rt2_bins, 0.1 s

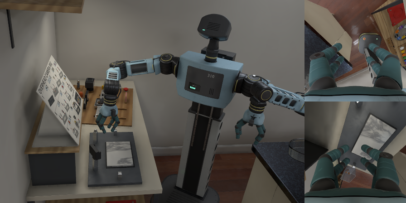R 509 -334 185, 9 -3 -100, -88 47 -10, 27, tips 19 -21 131, 19 21 131, -19 21 131, -19 -22 131. L 361 301 300, 0 0 -100, 0 -100 0, 60, tips 19 38 131, 19 -38 131, -19 -37 131, -19 38 131. Base. Camera 1510 353 978, -81 -37 -46, -46 89 9

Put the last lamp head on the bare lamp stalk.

0 115 119 128 129 130 122 195 128 128 128 128 128 128 128 128 128 128 128 128 128 128 128 128 128 128 117 128 128 128 128 128 128 128 128 128 128 128 128 128 128 128
